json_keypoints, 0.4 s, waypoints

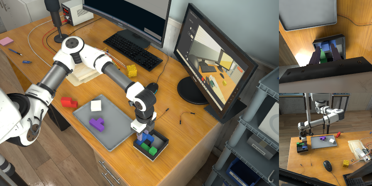R 608 -243 817, -1 0 -100, 100 4 -1, 34. Base. Camera 183 -597 1661, 51 46 -73, 68 -73 2
{"arm": {"points": [608.3, -243.0, 937.0, 580.7, -244.0, 817.1, 634.4, -241.7, 816.8]}, "base": [0.0, 0.0, 0.000]}

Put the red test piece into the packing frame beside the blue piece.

{"arm": {"points": [601.7, -214.3, 978.7, 556.2, -213.4, 858.9, 645.9, -214.8, 858.5]}}
